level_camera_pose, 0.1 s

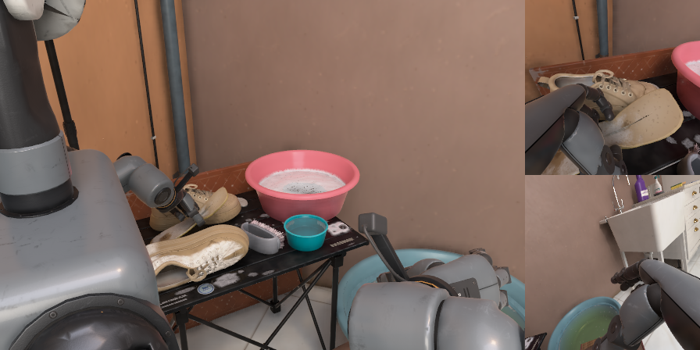R 201 361 484, -2 54 84, 99 -10 9, 96, tips 17 -13 122, 29 106 123, 6 107 125, -18 107 121. L -175 595 1043, 54 82 20, 44 -7 -90, 21, tips 17 -21 108, 26 -72 109, 6 -44 72, -13 -40 64. Camera 1124, -1 42 91, 100 3 0
R550590371498554584599490509096t500500500i500500500m500500500r500500500 L456649511554582520544493410021t500500500i500500500m500500500r500500500

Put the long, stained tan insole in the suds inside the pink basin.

L458645511560577523545492411020i500501500r500500501
